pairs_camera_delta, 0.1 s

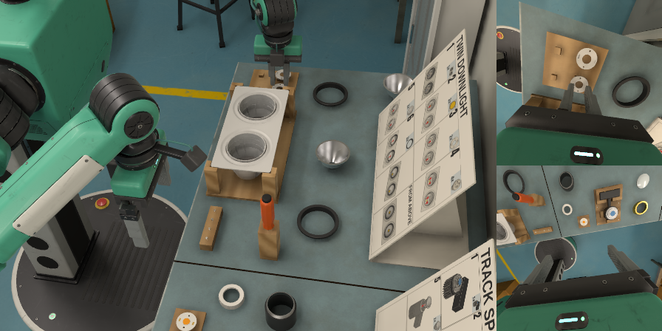R -146 65 965, 6 67 74, -19 74 -65, 110. L 77 -212 1564, 6 67 74, 99 4 -12, 21. Base. Camera 1868, -6 -67 -74

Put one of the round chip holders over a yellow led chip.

R: position x=+0 y=+0 z=+0 rotation rx=-0.1 ry=+0.0 rz=+0.0 | L: position x=+0 y=+2 z=+3 rotation rx=+0.0 ry=+0.1 rz=-0.1 | base forward=+0 left=+0 turn_left=+0.0
